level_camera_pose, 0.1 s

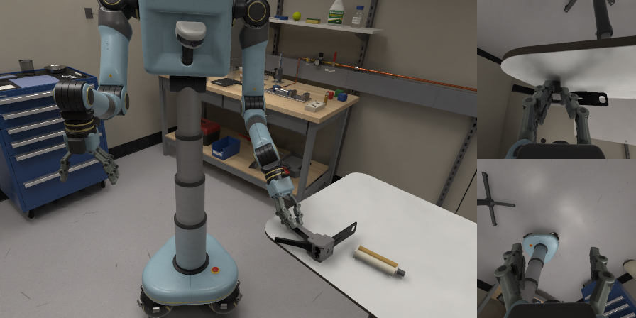R -366 459 699, 0 100 0, -99 0 -11, 104. L 206 593 723, 39 64 -66, 86 0 51, 16. Camera 619, 3 47 88, 100 -6 0
R409615425500600500401500489104 L552648431539564434586500551016

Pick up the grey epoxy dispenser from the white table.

L552646431539564434586500550000
